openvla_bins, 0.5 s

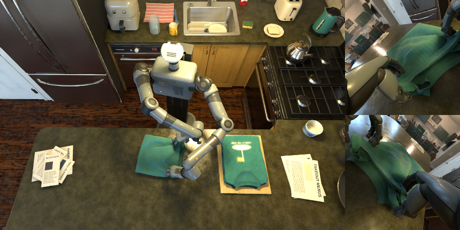R 63 198 1498, 0 45 89, -99 14 -7, 57, tips 17 10 124, 27 84 125, 6 83 124, -13 40 66. L 23 383 1389, 1 47 89, 97 20 -11, 57, tips 17 -10 124, 27 -84 125, 6 -84 125, -16 -84 121. Base. Camera 1459, -1 -46 -89

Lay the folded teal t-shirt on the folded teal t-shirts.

128 128 128 128 128 128 152 128 128 128 128 128 128 128 128 128 128 128 128 130 133 136 128 129 130 153 128 128 128 128 128 128 128 128 128 128 128 128 128 128 128
